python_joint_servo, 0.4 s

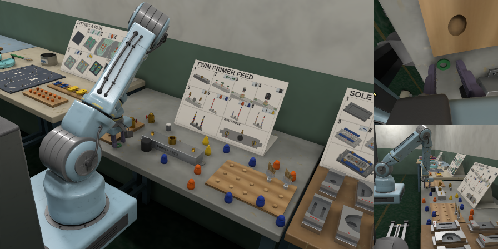R joints 3 44 41 133 -79 34 -2, 385 180 17, 0 0 -100, 100 0 0, 37. Torso joints 505. Base. Camera -341 -562 662, 76 45 -47, 54 -84 7
arm.servo_j([0.058, 0.776, 0.713, 2.318, -1.386, 0.587, -0.037])
arm.gripper.move(0.037)
torso.move(0.505)
base.move(0.000, 0.000, 0.000)

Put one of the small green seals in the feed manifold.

arm.servo_j([0.052, 0.780, 0.705, 2.317, -1.396, 0.582, -0.026])
